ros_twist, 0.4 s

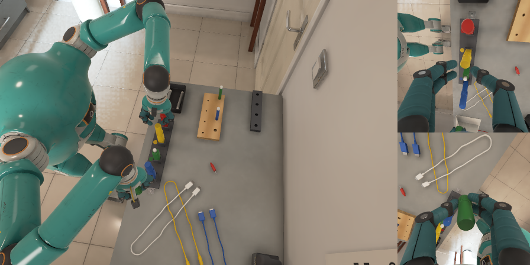R 436 -261 190, 0 0 -100, -84 -54 0, 16, tips 0 -17 145, 12 15 146, -12 17 146. L 438 -15 190, -13 0 -99, 99 0 -13, 25, tips 0 22 145, 12 -20 146, -12 -21 146. Base. Camera 639 -433 948, -6 46 -89, 99 15 2

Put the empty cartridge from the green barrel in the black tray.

right_twist: {linear: {x: 0.000, y: 0.000, z: 0.000}, angular: {x: 0.00, y: 0.00, z: 0.00}}
right_gripper: {position: 0.001}
right_thumb: {thumb_x: 0.000, thumb_y: 0.000, thumb_z: 0.000}
right_index: {index_x: 0.000, index_y: 0.000, index_z: 0.000}
right_middle: {middle_x: 0.000, middle_y: 0.000, middle_z: 0.000}
left_twist: {linear: {x: 0.001, y: -0.169, z: -0.046}, angular: {x: 0.00, y: 0.00, z: 0.00}}
left_gripper: {position: 0.024}
left_thumb: {thumb_x: 0.000, thumb_y: 0.000, thumb_z: 0.000}
left_index: {index_x: 0.000, index_y: 0.000, index_z: 0.000}
left_middle: {middle_x: 0.000, middle_y: 0.000, middle_z: 0.000}
cmd_vel: {linear: {x: 0.000, y: 0.000}, angular: {z: 0.000}}
